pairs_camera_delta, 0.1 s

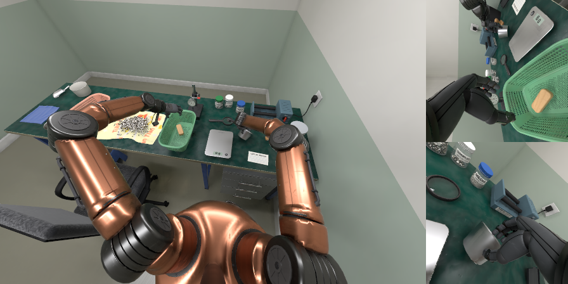R 208 -75 929, 0 58 82, 65 -62 44, 34, tips 13 16 104, 18 62 105, 3 64 105, -11 63 102. L -227 -156 830, -15 20 97, -94 28 -20, 56, tips 13 -5 105, 18 -74 106, 3 -73 105, -11 -74 103. Camera 1559, 0 -57 -82

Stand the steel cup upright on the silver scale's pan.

R: position x=-6 y=+5 z=-3 rotation rx=-0.1 ry=+0.0 rz=+0.0 grip=-7 thumb thumb_x=+0 thumb_y=+3 thumb_z=+0 index index_x=+0 index_y=-5 index_z=+0 middle middle_x=+0 middle_y=-5 middle_z=+0 ring ring_x=+0 ring_y=-5 ring_z=+0 | L: grip=+1 thumb thumb_x=+0 thumb_y=+0 thumb_z=+0 index index_x=+0 index_y=-1 index_z=+0 middle middle_x=+0 middle_y=+0 middle_z=+0 ring ring_x=+0 ring_y=+1 ring_z=+0
